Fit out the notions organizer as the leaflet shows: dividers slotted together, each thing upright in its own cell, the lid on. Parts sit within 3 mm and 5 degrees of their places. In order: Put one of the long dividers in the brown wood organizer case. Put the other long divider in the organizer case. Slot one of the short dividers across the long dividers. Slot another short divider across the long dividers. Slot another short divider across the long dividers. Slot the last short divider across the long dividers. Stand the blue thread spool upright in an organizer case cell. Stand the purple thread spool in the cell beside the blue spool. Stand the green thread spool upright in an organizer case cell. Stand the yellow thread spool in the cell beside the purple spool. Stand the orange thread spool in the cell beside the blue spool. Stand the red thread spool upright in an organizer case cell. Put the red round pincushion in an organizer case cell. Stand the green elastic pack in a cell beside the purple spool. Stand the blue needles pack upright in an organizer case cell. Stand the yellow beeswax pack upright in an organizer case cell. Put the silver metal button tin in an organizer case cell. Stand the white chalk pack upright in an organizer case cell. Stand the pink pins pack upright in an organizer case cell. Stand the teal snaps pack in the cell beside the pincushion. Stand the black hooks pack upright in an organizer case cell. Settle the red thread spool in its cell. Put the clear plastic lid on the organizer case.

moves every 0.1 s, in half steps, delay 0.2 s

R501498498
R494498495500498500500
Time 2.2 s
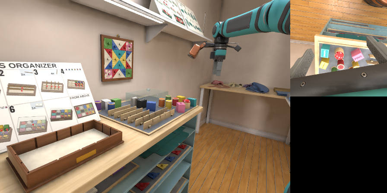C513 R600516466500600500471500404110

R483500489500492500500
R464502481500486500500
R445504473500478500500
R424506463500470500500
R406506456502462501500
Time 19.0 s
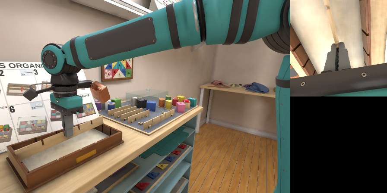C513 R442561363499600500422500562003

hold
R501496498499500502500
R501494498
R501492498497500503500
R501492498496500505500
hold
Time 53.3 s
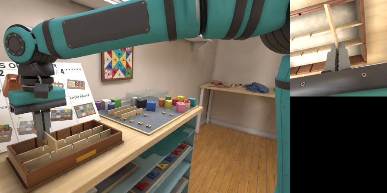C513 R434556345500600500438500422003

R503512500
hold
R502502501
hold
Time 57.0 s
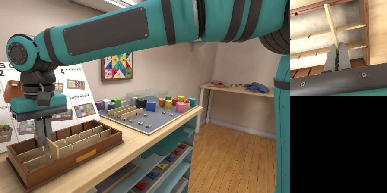C513 R434559346500600500438500421003

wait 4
R501498498
hold
R501498498500502500500
hold
hold
hold
R502500501
hold
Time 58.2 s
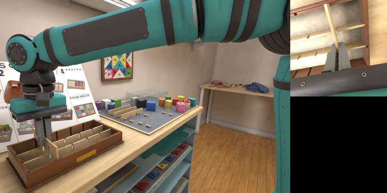C513 R434559346500600500438500422003

R504500501
hold
hold
R501498498
hold
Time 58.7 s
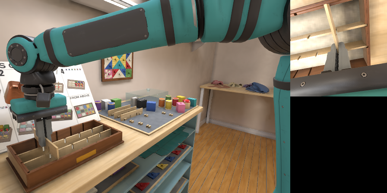C513 R435560346500600500438500422003

R501500498
hold
hold
R502500501
hold
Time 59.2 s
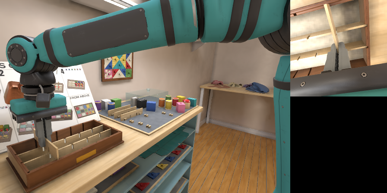C513 R435560346500600500438500422003

R502500501
R503500500
R503502500
hold
hold
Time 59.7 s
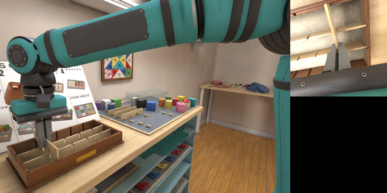C513 R435560346500600500438500422003

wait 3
R501500498
R501504498
R501506498
R502508501
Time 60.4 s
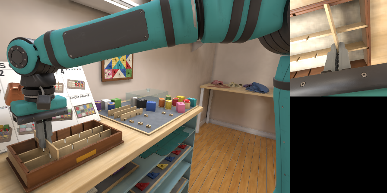C513 R435561346500600500438500422003

R502510501
R502510501
R503510500
R503510500
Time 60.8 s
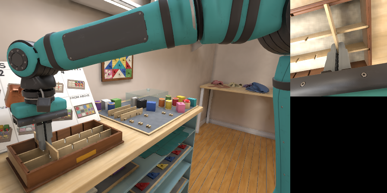C513 R434563346500600500438500422003

R503508500
R503506500
R502504501
R502504501
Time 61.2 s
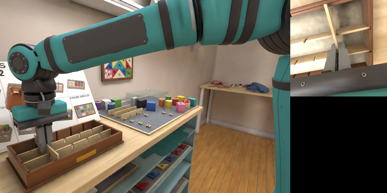C513 R435564346500600500438500422003

R500506500
R500506500
R503508500
R503508500
